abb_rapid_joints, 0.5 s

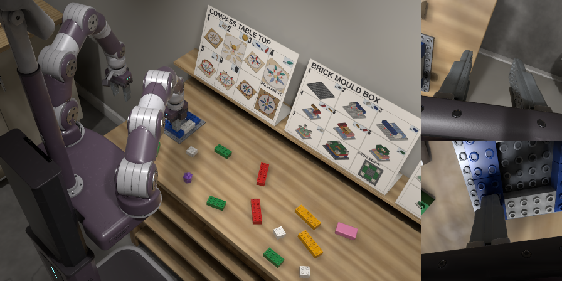R joints -35 62 14 62 0 41 122, 478 100 43, 0 0 -100, 100 4 0, 0. L joints 22 20 35 98 1 27 -11, 394 322 131, 0 -1 -100, -19 98 -1, 48. Torso joints 805. Base. Camera -405 -883 1448, 49 44 -75, 69 -73 2
T_ROB_R: MoveAbsJ [-34.6,62.0,14.2,62.4,0.0,41.5,122.3], vmax, fine, tool0;
T_ROB_R: g_MoveTo 0.0;
T_ROB_L: MoveAbsJ [21.8,20.2,34.8,97.8,0.5,27.4,-11.1], vmax, fine, tool0;
T_ROB_L: g_MoveTo 48.5;
Set_torso [805.2];
Set_base [0.0,0.0,0.0];

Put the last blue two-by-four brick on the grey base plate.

T_ROB_R: MoveAbsJ [-34.5,64.0,14.2,61.1,0.1,40.8,122.1], vmax, fine, tool0;
T_ROB_L: MoveAbsJ [21.8,20.5,34.6,97.5,0.5,27.7,-11.1], vmax, fine, tool0;
Set_torso [804.4];
